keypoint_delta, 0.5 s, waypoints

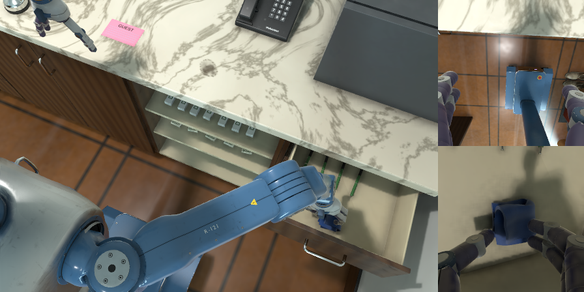R 350 1160 256, 32 94 -13, 88 -34 -33, 42, tips 0 -30 145, 12 29 146, -12 29 147. L -401 786 650, 0 100 0, 92 0 -40, 126, tips 0 75 145, 12 -74 147, -12 -74 147. Camera 1208, 0 92 39, 100 0 0

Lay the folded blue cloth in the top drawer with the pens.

R516517494476500512473516518t500500500i500500500m500500500 L500500501500500499500500499
